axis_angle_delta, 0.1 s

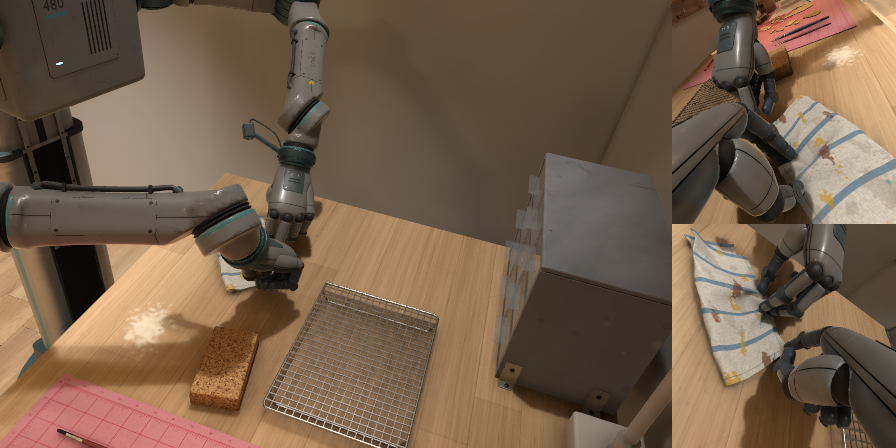R 569 -88 12, -1 -9 -100, 9 99 -9, 0, tips 33 78 95, 29 110 116, 5 29 75, -8 26 68, -19 29 64. L 500 21 16, -16 -18 -97, -62 78 -4, 23, tips 15 -27 122, 23 -65 123, 7 -65 123, -8 -31 76, -18 -32 68. Camera 928 -561 603, -37 71 -60, 85 52 9

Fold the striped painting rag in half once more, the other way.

right position: 0.0 0.0 -0.2; rotation: -0.99 0.07 -0.09 0.5; thumb: 0.0 0.0 0.0; index: -0.1 -0.1 0.0; middle: 0.0 0.0 0.0; ring: 0.0 0.0 0.0; little: 0.1 0.0 0.0
left position: -0.3 0.4 -0.3; rotation: -0.02 0.13 0.99 1.4; gripper: 2.3; thumb: 0.0 0.1 0.0; index: 0.0 0.0 0.0; middle: 0.0 0.1 -0.1; ring: 0.0 0.0 -0.1; little: 0.0 0.0 0.0
